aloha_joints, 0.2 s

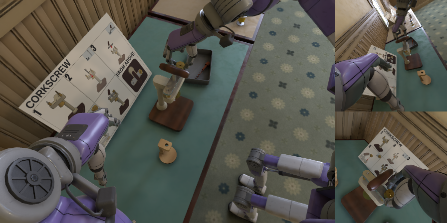R joints 141 37 -89 107 -102 73 -128, 552 -41 239, 0 0 -100, 93 37 0, 24, tips 15 27 125, 23 67 126, 6 65 126, -10 40 66. L joints 125 52 -47 74 103 -103 -33, 545 290 329, 0 0 -100, -46 89 0, 96, tips 15 12 123, 24 -105 124, 6 -106 125, -10 -40 66. Torso joints 307. Camera 375 330 702, 25 -40 -88, -87 -48 -3
[2.185, 0.916, -0.824, 1.299, 1.794, -1.793, -0.579, 1.00, 0.015, 0.012, 0.123, 0.024, -0.105, 0.124, 0.006, -0.106, 0.125, -0.010, -0.040, 0.066, 2.462, 0.637, -1.547, 1.863, -1.788, 1.275, -2.231, 0.25, 0.015, 0.027, 0.125, 0.023, 0.067, 0.126, 0.006, 0.065, 0.126, -0.010, 0.040, 0.066, 0.307]

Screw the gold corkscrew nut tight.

[2.185, 0.916, -0.823, 1.300, 1.794, -1.793, -0.578, 1.00, 0.015, 0.013, 0.123, 0.024, -0.106, 0.125, 0.006, -0.106, 0.125, -0.010, -0.040, 0.066, 2.462, 0.638, -1.547, 1.864, -1.788, 1.275, -2.230, 0.21, 0.015, 0.027, 0.124, 0.023, 0.060, 0.126, 0.006, 0.064, 0.126, -0.010, 0.040, 0.065, 0.307]
